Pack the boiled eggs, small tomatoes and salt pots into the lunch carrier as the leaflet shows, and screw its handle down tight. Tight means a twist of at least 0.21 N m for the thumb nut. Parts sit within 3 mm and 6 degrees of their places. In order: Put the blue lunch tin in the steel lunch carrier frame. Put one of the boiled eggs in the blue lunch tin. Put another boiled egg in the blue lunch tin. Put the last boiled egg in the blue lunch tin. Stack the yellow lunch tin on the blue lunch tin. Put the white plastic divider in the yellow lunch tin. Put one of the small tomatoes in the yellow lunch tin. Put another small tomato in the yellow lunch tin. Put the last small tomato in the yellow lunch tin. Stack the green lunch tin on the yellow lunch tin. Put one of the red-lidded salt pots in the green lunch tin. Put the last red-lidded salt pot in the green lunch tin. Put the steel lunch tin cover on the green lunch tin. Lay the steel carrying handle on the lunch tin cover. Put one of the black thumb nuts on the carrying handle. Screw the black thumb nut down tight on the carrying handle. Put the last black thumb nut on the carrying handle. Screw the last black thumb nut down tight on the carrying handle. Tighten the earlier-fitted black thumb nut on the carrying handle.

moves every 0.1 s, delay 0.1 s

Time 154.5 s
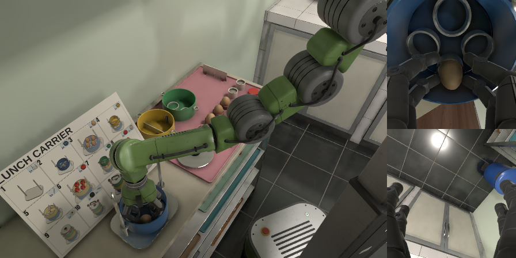C547 R683670521499600500400499505126t518426647i518574647m482574647r482426647e672625447 L460705351504600493598498520030t518523647i518477647m482476647r482523647e531632376

L502499499i500501500r500499500
L502499498
hold
Lm500502500r500498500
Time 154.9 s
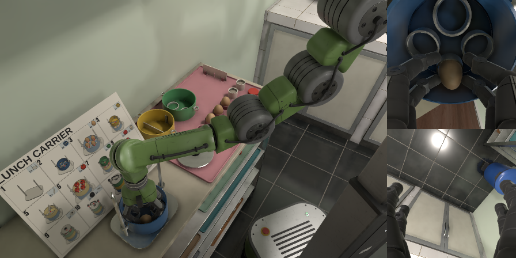C547 R683670521499600500400499505126t518426647i518574647m482574647r482426647e672625447 L460705351504600493598498520029t518522647i518478647m482477647r482523647e531632376

hold
hold
Lt500494500i500505500m500501500r500499500
Lm500500499
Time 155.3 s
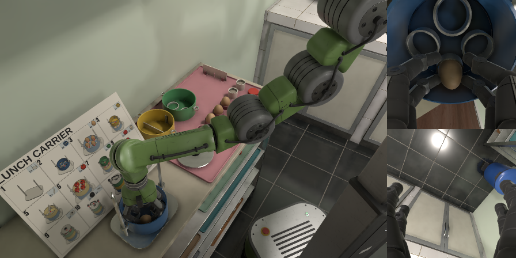C547 R683670521499600500400499505126t518426647i518574647m482574647r482426647e672625447 L460705351504600493598498520028t518522647i518478647m482477647r482522647e531632376

Lt500494500i500505500
Lt500494500i500505500
Lt500496500i500505500
Lt500498499i500502499m500503500r500495499
